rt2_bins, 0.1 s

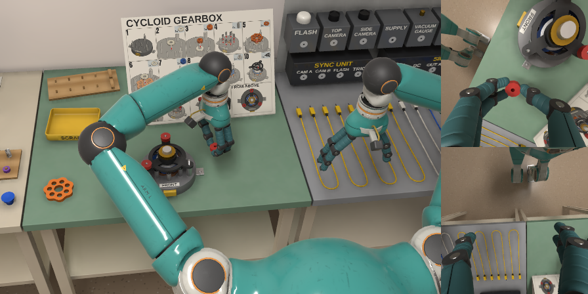R 346 -136 206, 0 0 -100, 0 100 0, 126, tips 0 -75 146, 12 74 147, -12 74 147. L 501 158 119, -3 -2 -100, 88 48 -4, 16, tips 0 16 145, 12 -16 146, -12 -17 146. Base. Camera -418 302 1081, 68 -12 -72, -13 -99 4

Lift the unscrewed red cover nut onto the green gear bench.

0 128 128 128 128 128 128 0 128 128 128 128 128 128 128 128 128 129 122 122 128 127 87 253 128 128 128 128 128 128 128 128 128 128 128 128
